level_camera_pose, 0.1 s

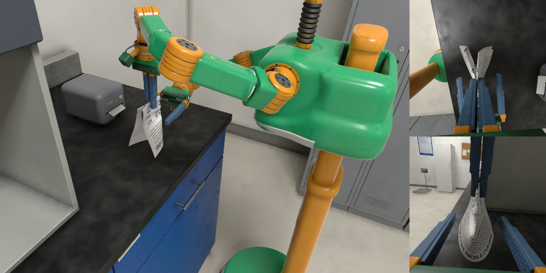R -123 490 802, -43 11 -90, -90 2 44, 80. L -128 437 786, 0 100 1, -90 -1 44, 2. Camera 610, 2 57 82, 100 -4 0
R469622450457511410410502544080 L468609446500600501410499544002

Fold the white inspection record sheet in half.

R469630451457511410410501544080 L468609446500600501410499544000
